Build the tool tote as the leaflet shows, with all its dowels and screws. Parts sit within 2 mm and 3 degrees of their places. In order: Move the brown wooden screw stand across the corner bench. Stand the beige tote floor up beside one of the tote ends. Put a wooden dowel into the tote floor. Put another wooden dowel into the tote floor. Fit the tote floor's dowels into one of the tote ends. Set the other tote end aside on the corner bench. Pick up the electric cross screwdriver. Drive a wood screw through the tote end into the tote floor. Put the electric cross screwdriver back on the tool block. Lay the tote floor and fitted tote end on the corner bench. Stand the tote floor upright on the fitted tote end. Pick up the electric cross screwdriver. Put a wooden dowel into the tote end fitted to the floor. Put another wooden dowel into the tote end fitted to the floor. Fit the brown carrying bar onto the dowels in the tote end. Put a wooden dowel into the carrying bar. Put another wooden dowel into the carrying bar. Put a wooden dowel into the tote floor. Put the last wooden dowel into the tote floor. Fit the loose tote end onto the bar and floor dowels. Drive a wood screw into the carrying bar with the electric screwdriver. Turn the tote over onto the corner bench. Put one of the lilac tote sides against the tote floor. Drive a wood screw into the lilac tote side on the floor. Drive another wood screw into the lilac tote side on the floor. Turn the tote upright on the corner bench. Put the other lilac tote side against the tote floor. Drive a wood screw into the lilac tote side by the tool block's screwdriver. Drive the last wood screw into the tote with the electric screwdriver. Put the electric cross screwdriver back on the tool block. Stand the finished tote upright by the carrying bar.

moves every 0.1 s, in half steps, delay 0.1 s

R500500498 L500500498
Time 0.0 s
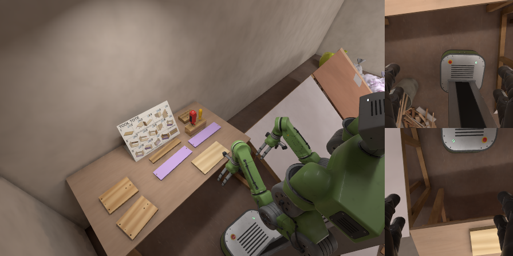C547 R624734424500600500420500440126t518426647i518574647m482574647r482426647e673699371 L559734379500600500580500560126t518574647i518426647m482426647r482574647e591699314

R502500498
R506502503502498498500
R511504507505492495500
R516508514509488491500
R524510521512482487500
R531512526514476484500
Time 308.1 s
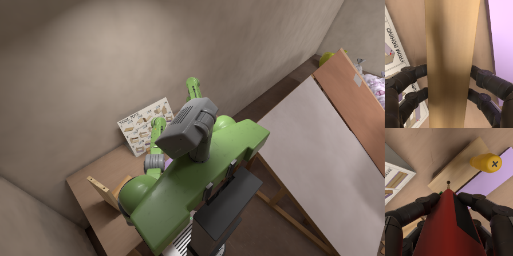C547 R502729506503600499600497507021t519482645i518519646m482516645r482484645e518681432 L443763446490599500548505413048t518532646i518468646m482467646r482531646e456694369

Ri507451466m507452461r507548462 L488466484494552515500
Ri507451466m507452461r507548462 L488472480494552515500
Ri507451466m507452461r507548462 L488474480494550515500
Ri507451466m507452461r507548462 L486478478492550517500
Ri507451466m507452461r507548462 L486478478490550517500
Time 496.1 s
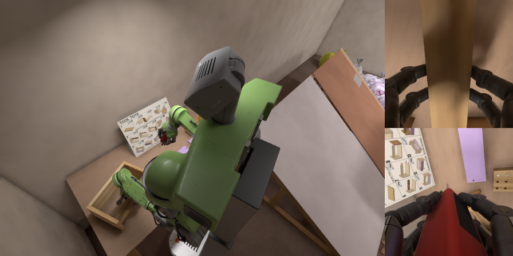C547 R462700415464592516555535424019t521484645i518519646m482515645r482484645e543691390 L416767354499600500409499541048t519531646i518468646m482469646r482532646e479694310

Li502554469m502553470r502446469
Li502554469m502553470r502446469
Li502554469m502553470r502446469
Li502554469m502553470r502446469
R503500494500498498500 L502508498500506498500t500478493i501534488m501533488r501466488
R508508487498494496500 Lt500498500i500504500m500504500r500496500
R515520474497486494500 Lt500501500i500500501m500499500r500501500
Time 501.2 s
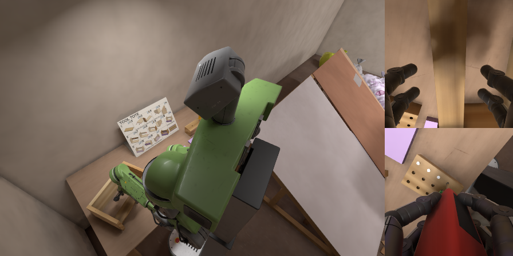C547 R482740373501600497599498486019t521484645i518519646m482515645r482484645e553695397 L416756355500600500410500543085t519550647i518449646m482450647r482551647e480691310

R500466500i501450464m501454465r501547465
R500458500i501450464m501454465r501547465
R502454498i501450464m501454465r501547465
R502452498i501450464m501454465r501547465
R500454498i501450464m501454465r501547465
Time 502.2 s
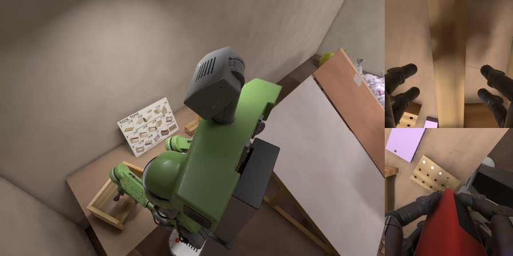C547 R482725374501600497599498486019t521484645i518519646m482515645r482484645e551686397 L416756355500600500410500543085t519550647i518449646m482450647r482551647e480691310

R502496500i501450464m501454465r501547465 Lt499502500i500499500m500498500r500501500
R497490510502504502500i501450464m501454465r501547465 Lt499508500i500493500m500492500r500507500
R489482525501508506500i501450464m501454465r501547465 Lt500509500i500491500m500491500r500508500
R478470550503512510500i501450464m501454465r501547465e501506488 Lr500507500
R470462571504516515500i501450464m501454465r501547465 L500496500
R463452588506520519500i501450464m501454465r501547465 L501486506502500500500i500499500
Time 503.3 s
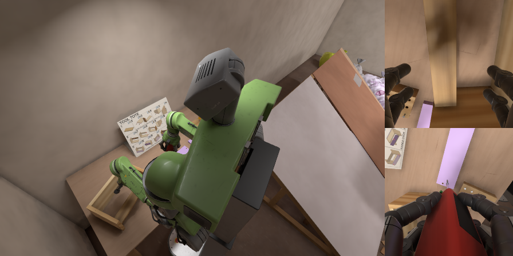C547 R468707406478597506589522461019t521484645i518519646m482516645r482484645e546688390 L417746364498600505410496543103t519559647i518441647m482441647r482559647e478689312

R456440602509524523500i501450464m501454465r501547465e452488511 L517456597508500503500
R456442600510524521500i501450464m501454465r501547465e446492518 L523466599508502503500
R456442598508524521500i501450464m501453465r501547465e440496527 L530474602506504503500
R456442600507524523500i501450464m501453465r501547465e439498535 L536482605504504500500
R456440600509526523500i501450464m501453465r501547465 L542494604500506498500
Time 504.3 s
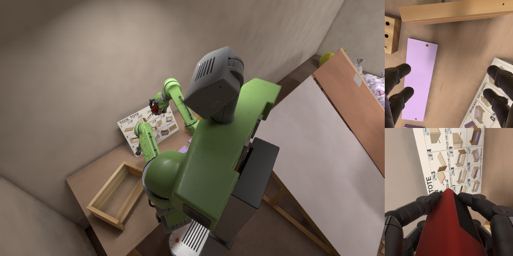C547 R444679459452582531551555434019t521484645i518519646m482516645r482484645e517683405 L435741416497600504413496549103t519559647i518441647m482441647r482559647e469681341

R473460557506516515500i502450464m501453465r502547465 L543582549496506498500
R484472534505510511500i502450464m501453465r502547465 L532580536498504498500
R492484513i502450464m502453465r502547465 L522564519500502498500
R498490500504502502500i502450464m502453465r502547465 L513540510
Ri502450464m502453465r502547465 L506520501502502500500
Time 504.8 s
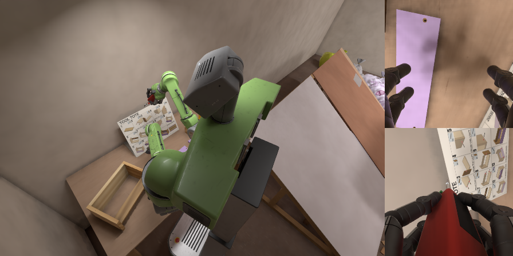C547 R438673472449577539540561432019t521484645i518519646m482516645r482484645e510681413 L444760427500600500415500552103t519559647i518441647m482441647r482559647e468682355

Ri502450464m502453465r502547465 L502506498
Rt497532481i502450464m502453465r502547465
Ri502450464m502453465r502547465
Ri502450464m502453465r502547465
Ri502450464m502453465r502547465
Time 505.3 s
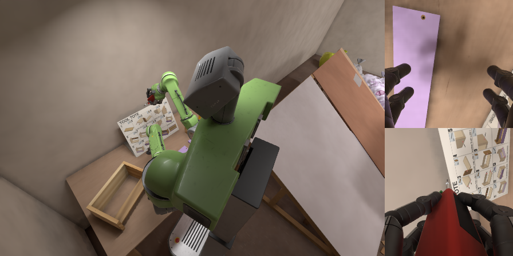C547 R438672471449576540539562432019t521484645i518519646m482516645r482484645e510681413 L444762428500600500415500553103t519559647i518441647m482441647r482559647e469682356

Ri502450464m502453464r502547465 L501498494
R501496494i502450464m502453464r502547465
Ri502450464m502453464r502547465
Ri502450464m502453464r502547465
Ri502450464m502453464r502547465
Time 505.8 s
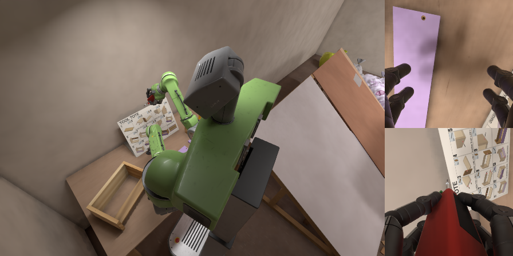C547 R438672471449576540539562432019t521484645i518519646m482516645r482484645e510681413 L444762427500600500415500553103t519559647i518441647m482441647r482559647e469682355

Ri502450464m502453464r502547465
Ri502450464m502453464r502547465 B496498495
Ri502450464m502453464r502547465 B486494481
R507494495i502450464m502453464r502547465 B472489463
R517492496500500502500i502450464m502453464r502547465 B463486451
Ri502450464m502453464r502547465 B463486451
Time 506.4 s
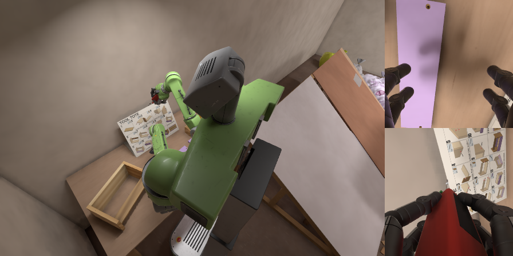C547 R448673475451577542537562430019t521484645i518519646m482516645r482484645e520681412 L453762431501600500418501557103t519559647i518441647m482441647r482559647e475682357

Ri502450464m502453464r502547465 B471489461
Ri502450464m502453464r502547465 B484494480
Rt496532481i502450464m502453464r502547465
Ri502450464m502453464r502547465
Ri502450464m502453464r502547465
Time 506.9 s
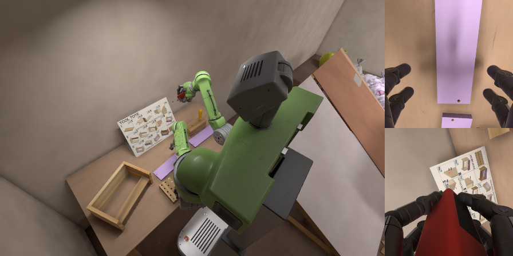C547 R483671479454575547527562427019t521484645i518519646m482516645r482484645e540681410 L481761435499600501425499566103t519559647i518441647m482441647r482559647e490682360

Ri502450464m502453464r502547465
Ri502450464m502453464r502547465 L514494498
Ri502450464m502453464r502547465
Ri502450464m502453464r502547465
Ri502450464m502453464r502547465
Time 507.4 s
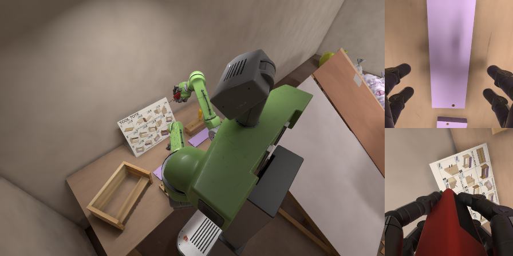C547 R478672480455576547528562427019t521484645i518519646m482516645r482484645e540681410 L477762435500600500425500566103t519559647i518441647m482441647r482559647e490683360

Ri502450464m502453464r502547465
Ri502450464m502453464r502547465
R498498498i502450464m502453464r502547465
Ri502450464m502453464r502547464 L502498498
Ri502450464m502453464r502547464 L502498500
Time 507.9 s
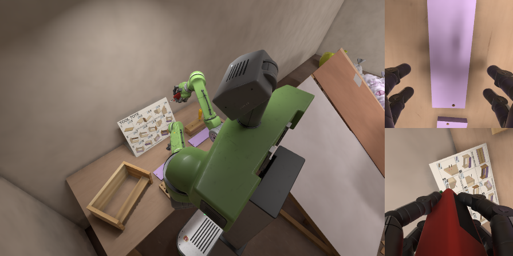C547 R477673480456576547528562427019t521484645i518519646m482516645r482484645e540681411 L477762436500600500425500566103t519559647i518441647m482441647r482559647e490682361

Ri502450464m502453464r502547464 L498498500
Ri502450464m502453464r502547464 L492500501
Ri502450464m502453464r502547464 L490500501
Ri502450464m502453464r502547464
Ri502450464m502453464r502547464 L496500498
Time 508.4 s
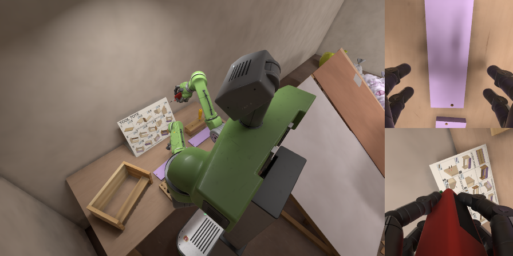C547 R479672480455576547528562427019t521484645i518519646m482516645r482484645e540681411 L476762436500600500425500566103t519559647i518441647m482441647r482559647e489682362

Ri502450464m502453464r502547464 L500498498
Ri502450464m502453464r502547464
Ri502450464m502453464r502547464
Ri502450464m502453464r502547464
Ri502450464m502453464r502547464
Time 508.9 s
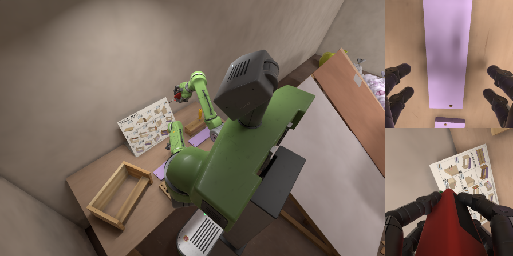C547 R479672480455576547528562427019t521484645i518519646m482516645r482484645e540681411 L476762437500600500425500566103t519559647i518441647m482441647r482559647e489682362

Ri502450464m502453464r502547464 L500498496
Ri502450464m502453464r502547464 L502498496
Ri502450464m502453464r502547464
Ri502450464m502453464r502547464
Ri502450464m502453464r502547464
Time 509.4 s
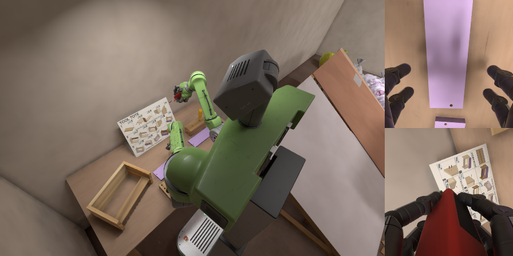C547 R478673480455576547528562427019t521484645i518519646m482516645r482484645e540681411 L476762437500600500425500566103t519559647i518441647m482441647r482559647e489682362

Ri502450464m502453464r502547464
Ri502450464m502453464r502547464 L500510496
Ri502450464m502453464r502547464 L503526494
Ri502450464m502453464r502547464 L503546492
Ri502450463m502453463r502547464 L505562495
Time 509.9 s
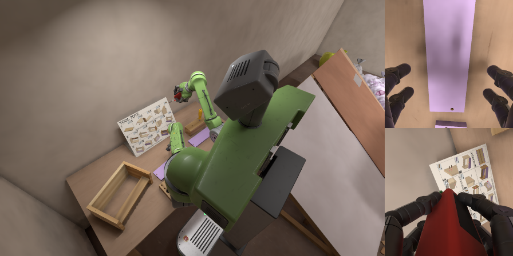C547 R478673480455576547528562427019t521484645i518519646m482516645r482484645e540681411 L476766436500600500425500566103t519559647i518441647m482441647r482559647e489682362

Ri502450463m502453463r502547464 L503566494
Ri502450464m502453464r502547464 L502558496
Ri502450464m502453464r502547464 L500542496502498500500
R501496494i502450464m502453463r502547464 L500526496
Ri502450464m502453463r502547464 L500510496
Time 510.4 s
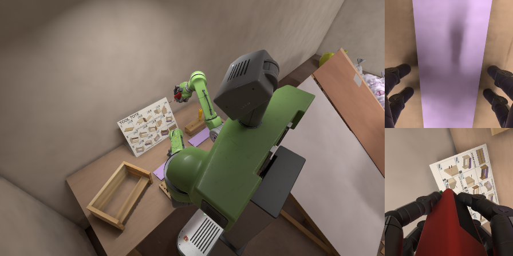C547 R478673480455576547528562427019t521484645i518519646m482516645r482484645e540681411 L477781436500600500424500565103t519559647i518441647m482441647r482559647e489684366

Ri502450464m502453463r502547464 L500502496
Ri502450464m502453463r502547464
Ri502450464m502453463r502547464
Ri502450464m502453463r502547464 Lt500497500i500503500m500502500r500498500
Ri502450464m502453463r502547464 Lt500492500i500508500m500508500r500493500
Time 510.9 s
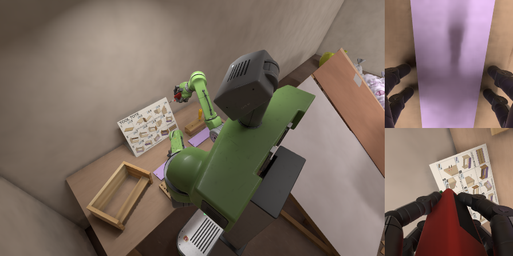C547 R478672480455576547528562427019t521484645i518519646m482516645r482484645e540681410 L477782436500600500424500565103t519559647i518441647m482441647r482559647e488685367

Ri502450464m502453463r502547464 Lt500488500i500512500m500512500r500489500
Ri502450464m502453463r502547464 Li500512500m500512500r500489500
Ri502450464m502453463r502547464 Lt500494500i500512500m500512500r500489500
Ri502450464m502453463r502547464 Lt500508500i500501500m500499500r500495500
Ri502450464m502453463r502547464 Lt500494500i500518499m500517499r500483499
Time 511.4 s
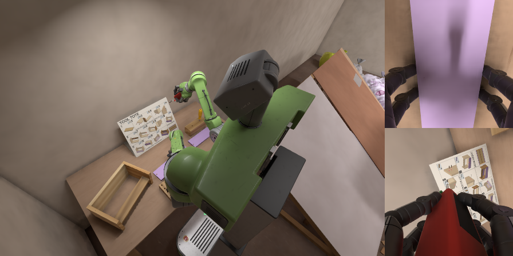C547 R478672480455576547528562427019t521484645i518519646m482516645r482484645e540681411 L477782436500600500424500565082t519550647i518452646m482452647r482549647e488685367

Ri502450464m502453463r502547464 Lt500478499i500537494m500537494r500463494
Ri502450464m502453463r502547464 Lt500464494i500553484m500553484r500446484
Ri502450464m502453463r502547464
Ri502450464m502453463r502547464
Ri502450464m502453463r502547464
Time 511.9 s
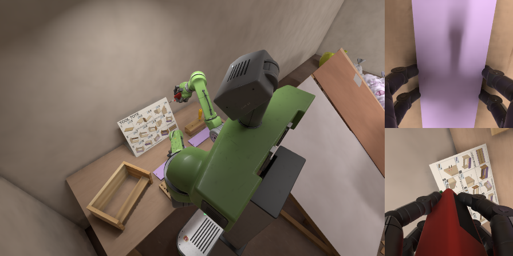C547 R478673480455576547528562427019t521484645i518519646m482516645r482484645e540681411 L477782436500600500424500565078t519549647i518455647m482455647r482549647e488685367

Ri502450464m502453463r502547464
Ri502450464m502453463r502547464
Ri502450464m502453463r502547464
Ri502450464m502453463r502547464
Ri502450464m502453463r502547464
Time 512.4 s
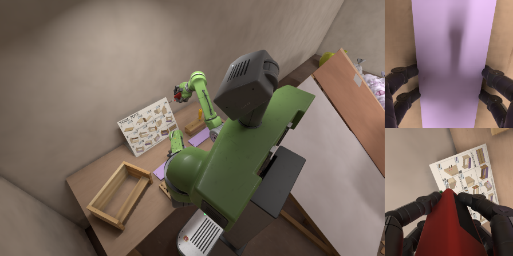C547 R478672480455576547528562427019t521484645i518519646m482516645r482484645e540681410 L476782436500600500424500565078t519549647i518455647m482455647r482549646e488685367

Ri502450464m502453463r502547464
Ri502450464m502453463r502547464
Ri502450464m502453463r502547464
Ri502450464m502453463r502547464 L500488498
Ri502450464m502453463r502547464 L500476498
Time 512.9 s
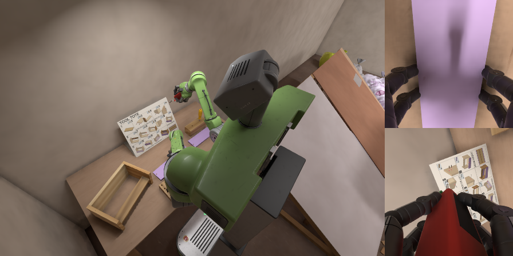C547 R478672480455576547528562427019t521484645i518519646m482516645r482484645e540681411 L477782436500600500424500565078t519549647i518455647m482455647r482549646e488685367

Ri502450464m502453463r502547464 L500452500500496500500
Ri502450464m502453463r502547464 L502426500500490500500
Ri502450464m502453463r502547464 L500404500500482500500
Ri502450464m502453463r502547464 L498396500500472500500
Ri502450464m502453463r502547464 L491400495498462500500
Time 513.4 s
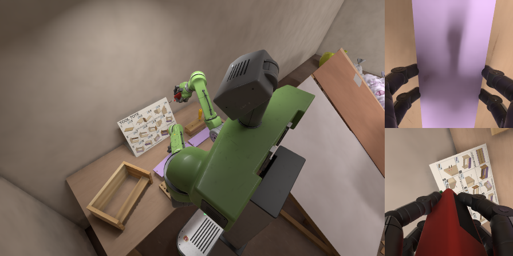C547 R478673480455576547528562427019t521484645i518519646m482516645r482484645e540681410 L476768436500600501420500560078t519549647i518455647m482455647r482549646e489683362

Ri502450464m502453463r502547464 L481408490498454500500
Ri502450464m502453463r502547464 L474422483498450500500
Rt496532482i502450464m502453463r502547464 L469432476498450500500
Ri502450464m502453463r502547464 L467442472498450500500
Ri502450464m502453463r502547464 L465446470498448500500
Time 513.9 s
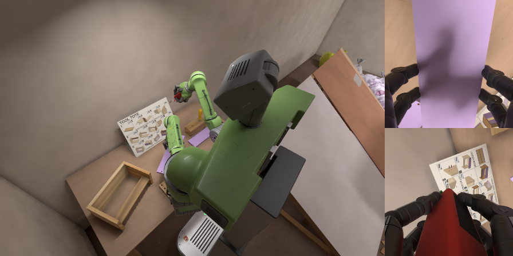C547 R478673480455576547528562427019t521484645i518519646m482516645r482484645e540681411 L471745433500600501402500520078t519549647i518455647m482455647r482549646e488677357

Ri502450464m502453463r502547464 L464450468498448500500
Ri502450464m502453463r502547464 L460454465498448500500
Ri502450464m502453463r502547464 L460456465498448500500
Ri502450464m502453463r502547464 L460458463498448500500
Ri502450464m502453463r502547464 L458462463498450500500
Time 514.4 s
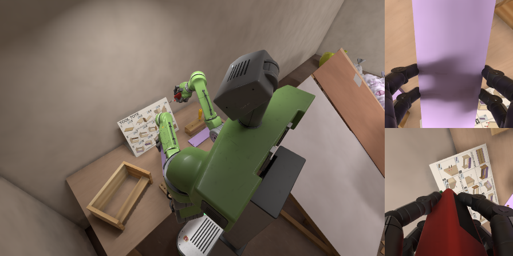C547 R478672480455576547528562427019t521484645i518519646m482516645r482484645e540681411 L461733425500600501403500474078t519549647i518455647m482455647r482549646e485672351

Ri502450464m502453463r502547464 L458468463498450500500
Ri502450464m502453463r502547464 L456470461498448500500
Ri502450464m502453463r502547464e498496502 L456472461498448500500e486498484
Ri502450464m502453463r502547464 L455474458498450500500e486504486
Ri502450464m502453463r502547464e498496502 L455476458498450500500e486508486
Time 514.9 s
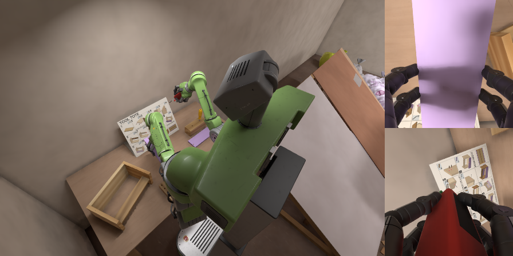C547 R478673480455576547528562427019t521484645i518519646m482516645r482484645e540681410 L449726416500600501425500434078t519549647i518455647m482455647r482549646e482668346

Ri502450464m502453463r502547464 L453478458500450500500e484500486
Ri502450464m502453463r502547464e500496500 L453482458500450500500e484506486
Ri502450464m502453463r502547464 L451484456498450500500e483502488
Ri502450464m502453463r502547464 L451486454498450500500
Ri502450464m502453463r502547464 L451488454500450500500
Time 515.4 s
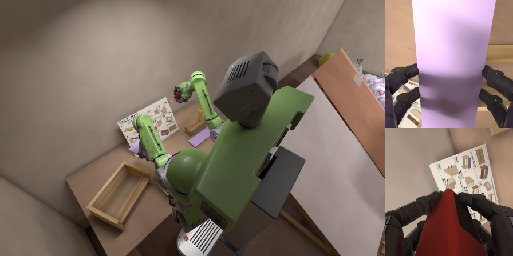C547 R478673480455576547528562427019t521484645i518519646m482516645r482484645e541681410 L437722405500600500462500408078t519549647i518455647m482455647r482549646e479670341

Ri502450464m502453463r502547464 L451492454500450500500
Ri502450464m502453463r502547464 L449492454500448500500
Ri502450464m502453463r502547464 L449494452498448500500
Ri502450464m502453463r502547464 L448498450498450500500
Ri502450464m502453463r502547464 L448502450500450500500
